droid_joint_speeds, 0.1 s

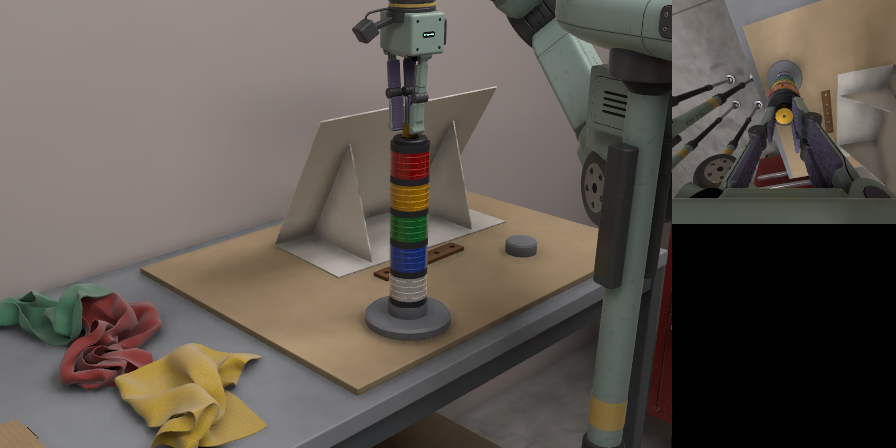R joints 21 120 -50 114 -44 108 23, 417 239 327, 0 0 -100, 100 -3 0, 20. Torso joints 583. Base. Camera -564 902 613, 82 -45 -35, -49 -87 -2

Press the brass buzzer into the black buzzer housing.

[0.01, -0.05, -0.05, 0.10, -0.04, -0.07, 0.02, 0.91, 0.000, 0.000, 0.000, 0.00]
